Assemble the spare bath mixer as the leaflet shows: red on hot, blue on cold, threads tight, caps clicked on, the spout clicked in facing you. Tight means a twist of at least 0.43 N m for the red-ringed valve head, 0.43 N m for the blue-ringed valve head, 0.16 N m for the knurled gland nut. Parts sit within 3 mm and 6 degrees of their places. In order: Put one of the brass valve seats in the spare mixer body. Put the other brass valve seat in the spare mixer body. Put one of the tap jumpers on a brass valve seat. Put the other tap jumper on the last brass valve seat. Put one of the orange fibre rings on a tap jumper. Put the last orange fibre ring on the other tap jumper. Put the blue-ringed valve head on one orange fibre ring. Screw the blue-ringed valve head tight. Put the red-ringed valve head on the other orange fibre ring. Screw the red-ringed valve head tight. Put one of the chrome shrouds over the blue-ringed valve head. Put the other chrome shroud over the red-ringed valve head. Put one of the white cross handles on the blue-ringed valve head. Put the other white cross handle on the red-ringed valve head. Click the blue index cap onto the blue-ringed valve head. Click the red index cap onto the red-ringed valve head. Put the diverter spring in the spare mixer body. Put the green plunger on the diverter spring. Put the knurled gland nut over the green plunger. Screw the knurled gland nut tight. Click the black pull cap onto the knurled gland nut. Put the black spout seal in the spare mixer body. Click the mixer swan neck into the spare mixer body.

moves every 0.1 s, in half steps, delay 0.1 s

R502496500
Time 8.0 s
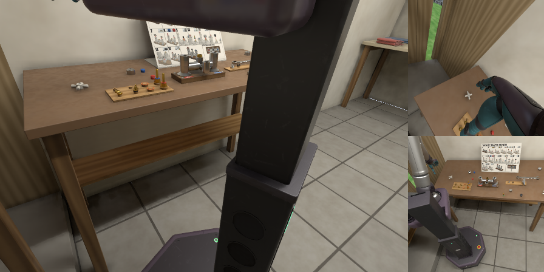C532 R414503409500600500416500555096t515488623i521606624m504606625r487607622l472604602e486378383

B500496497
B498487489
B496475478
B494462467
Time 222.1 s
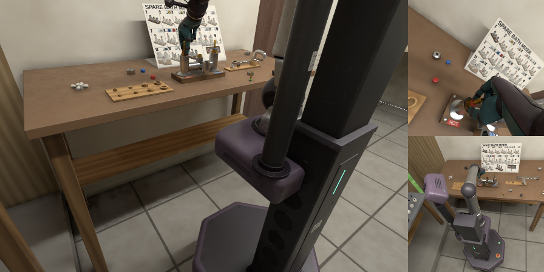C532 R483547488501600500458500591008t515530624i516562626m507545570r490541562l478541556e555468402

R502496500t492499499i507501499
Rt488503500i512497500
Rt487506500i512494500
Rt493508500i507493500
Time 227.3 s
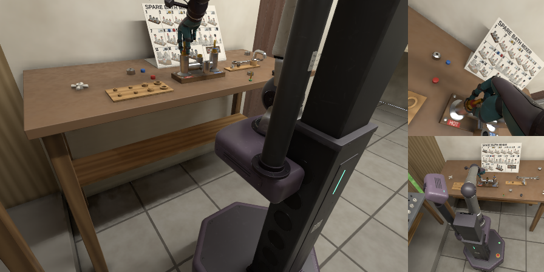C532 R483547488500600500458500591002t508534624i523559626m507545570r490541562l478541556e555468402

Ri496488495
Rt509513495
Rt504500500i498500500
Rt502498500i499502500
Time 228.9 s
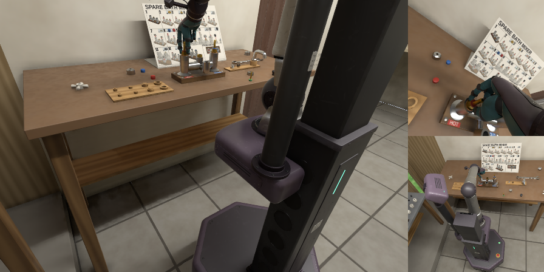C532 R483547488500600500458500591000t505537624i527557626m507545570r490541562l478541556e555468402

Rt510508497i495490495
Rt510509497i494490495
Rt511510496
Ri495488495
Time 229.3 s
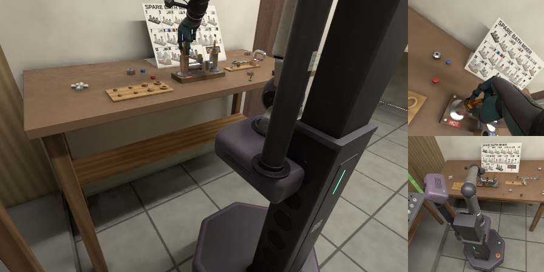C532 R483547488500600500458500591003t509534624i523559626m507545570r490541562l478541556e555468402

Rt509512496
Ri499487496
Rt503499500i499501500
Rt501496499i499504500
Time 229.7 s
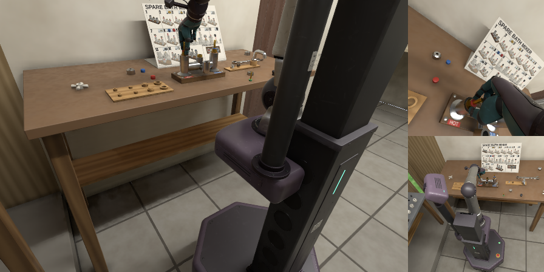C532 R483548488501600500458500591006t515531624i516560625m507545570r490541562l478541556e555468402

hold
Rt496498500i504503500
Rt490501500i509500500
Rt487505500i513496500
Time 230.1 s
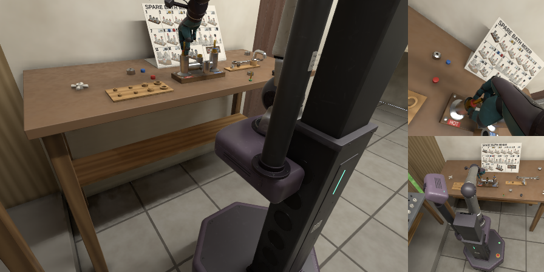C532 R483547488501600500458500591011t514528624i517564625m507545570r490541562l478541556e555468402

Rt488507500i510494500
Rt496508500i504492499
Rt505510499i497489497
Rt510512498i493487496
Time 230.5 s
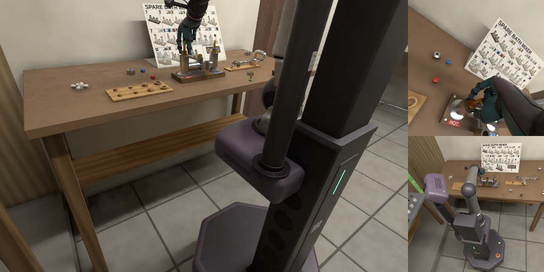C532 R483547488501600500458500591001t502535624i529558625m507545570r490541562l478541556e555468402

Rt511507499i494490497
hold
Ri495490496
Rt510508498
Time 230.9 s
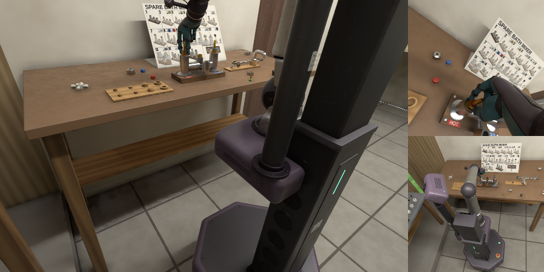C532 R483547488500600500458500591000t506537624i526557626m507545570r490541562l478541556e555468402

Rt510508497i494489495
Rt511509496i495489495
Rt511511496i495488495
hold
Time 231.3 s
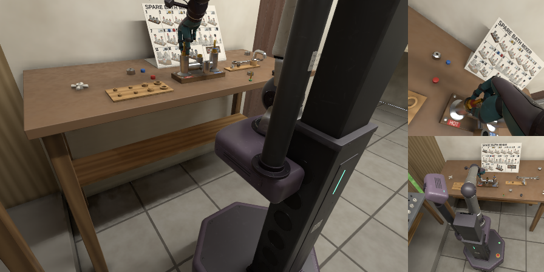C532 R483547488500600500458500591003t509534624i521560626m507545570r490541562l478541556e555468402

Rt510512496
Rt507499500i497500500
Rt507496500i497503500
Rt506495500i498504500
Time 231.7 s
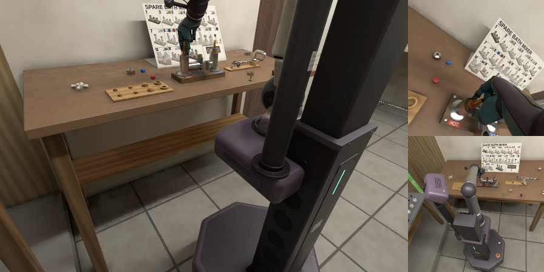C532 R483547488500600500458500591005t511532624i517561626m507545570r490541562l478541556e555468402

Rt500497500i501502499
Rt493499500i507500500
Rt488503500i512497500
Rt487506500i512494500
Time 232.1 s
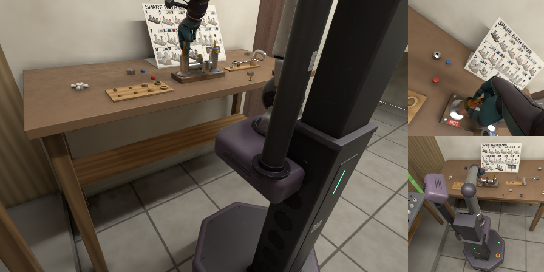C532 R483548488501600500458500591012t513528624i517564625m507545570r490541562l478541556e555468402

Rt493508500i507493499
Rt501510499i499491498
R502496500t508512498i494488496
Rt510512498i493487496
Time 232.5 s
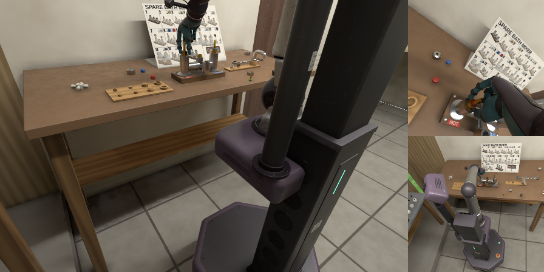C532 R483548488501600500458500591001t503535624i529558625m507545570r490541562l478541556e555468402

Rt511507499i495490497
hold
Rt511507498i495490496
Rt511508497
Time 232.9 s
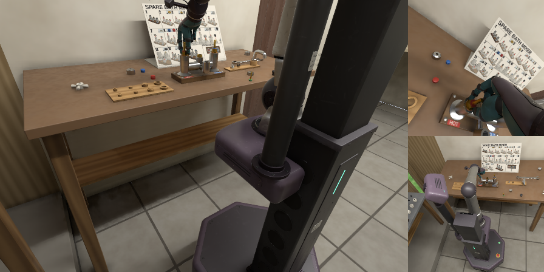C532 R483547488500600500458500591000t505536624i526558626m507545570r490541562l478541556e555468402

Rt512509497i494489495
Rt513510497i495489495
Rt513511496i495489495
hold
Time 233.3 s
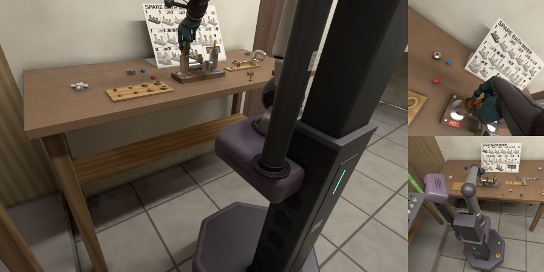C532 R483548488500600500458500591003t508534624i519560626m507545570r490541562l478541556e555468402

Rt511512496i499487496
Rt508508498i501490497
Rt505499499i500500499
Rt504493500i499506500
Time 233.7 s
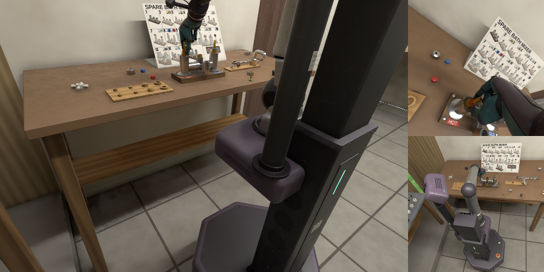C532 R484548488501600500459500591003t513534623i516559625m507545570r490541562l478541556e555468402

hold
hold
Rt499499500i500501500
Ri501500500
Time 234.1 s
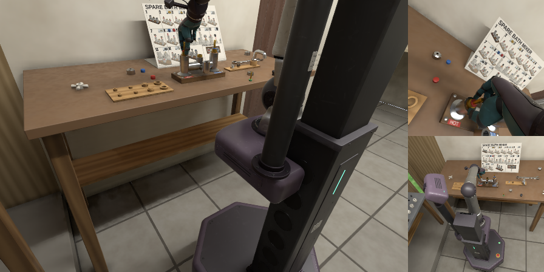C532 R483548488501600500458500591012t516527623i516565625m507545570r490541562l478541556e555468402

Rt501500500i500501500
Rt500500501m500500502r500500501l500500501
Rr500499503l500500502
Rt499501501
R502486500t499495500i500506500m499500502r500499503
R502470500t499495500l501499501
R499456496503496493500l501498502
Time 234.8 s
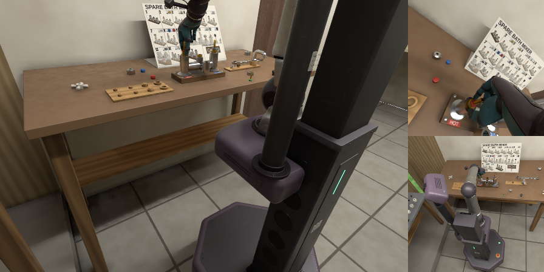C532 R483547488501600500458500591016t515525624i515568625m506545573r490540566l478541558e556468402

R494450491511490479500m500499501
R486456485520482462500
R481470480530474446500
R479484478539470438500
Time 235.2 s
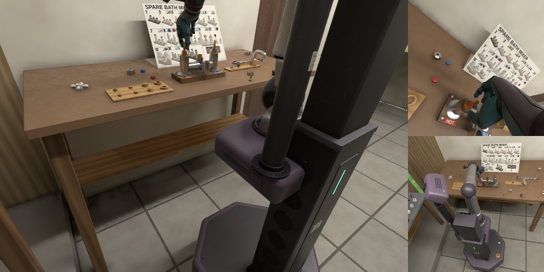C532 R483541487509599505454500589020t515522624i515571625m506544574r490540566l479539560e556468402

R478496474544466434500
R480504474549466435500
R479510472551466437500
R482514474552468441500
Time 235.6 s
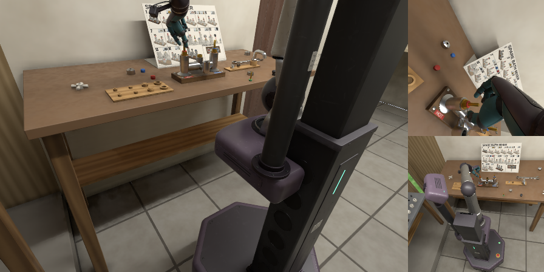C532 R480540484539587530440500580020t515522624i515571625m506544574r490540566l479539560e552468404

R484514477548470450500
R489516480542474459500
R494514485532480470500
R498514490522486480500
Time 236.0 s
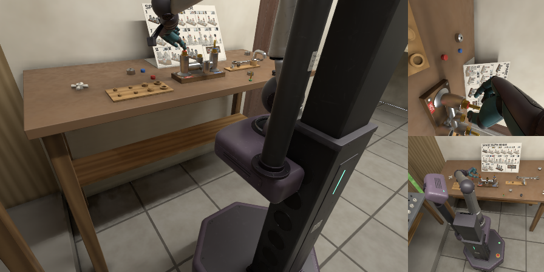C532 R478542481554559560426500567020t515522624i515571625m506544574r490540566l479539560e546469407

R499508494
hold
hold
R502498500502500500500
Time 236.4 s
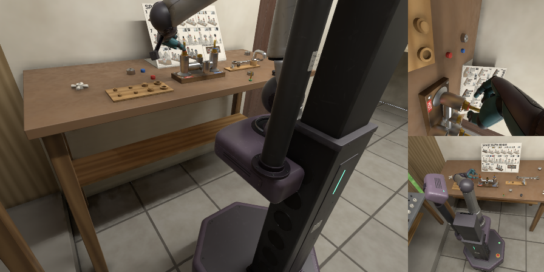C532 R477544480555551566423500564020t515522624i515571625m506544574r490540566l479539560e545470407

hold
hold
hold
R512502507500490500500
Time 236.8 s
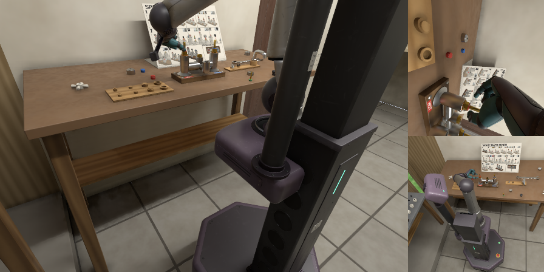C532 R477544480555550567423500564020t515522624i515571625m506544574r490540566l479539560e544470407

R520508514500480500500
R528514522
R529518526500488500500
R522518526
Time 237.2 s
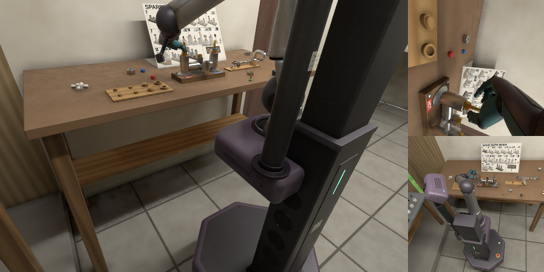C532 R479545482550550571419500558020t515522624i515571625m506544574r490540566l479539560e547469406

R517514521
R511508514
hold
hold
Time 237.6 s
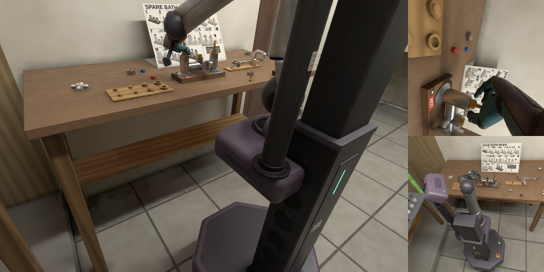C532 R482548486549550572417500556020t515522624i515571625m506544574r490540566l479539560e548469406

hold
hold
Rt500505500i499496500
hold
Ri500496500
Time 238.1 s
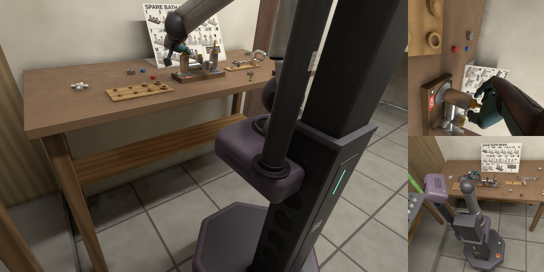C532 R482548486549550572417500556017t515525624i515570625m506544574r490540566l479539560e548469406

Rt500504500i500495500
Rt500503500i500495500
Rt500503500i500495500
Rt500503500i501495500
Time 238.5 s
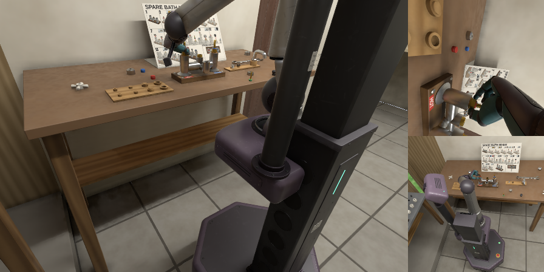C532 R482548486549550572417500556009t515529624i515564625m506543574r490540566l479539560e548469406

Rt500504500i501495500
Rt500499500i501495500
Rt500501499i500498499
Rt502521492i503479491m500500499r500500498l500500498
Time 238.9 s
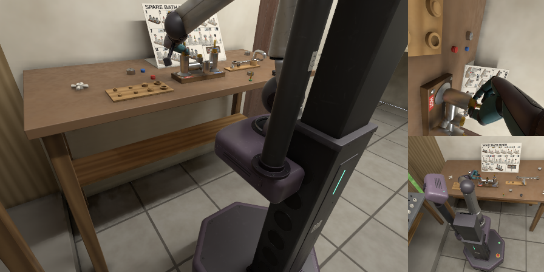C532 R482548486549550572417500556008t515529625i516561626m506544574r490540566l479539560e548469406

Rt505540480i508462478m500500497r500500497
Rt506545475i510458472l501500497
Rt505538481i508464479m500500497r500500497l501501497
Rt503530487i506470485m500500497r500500497
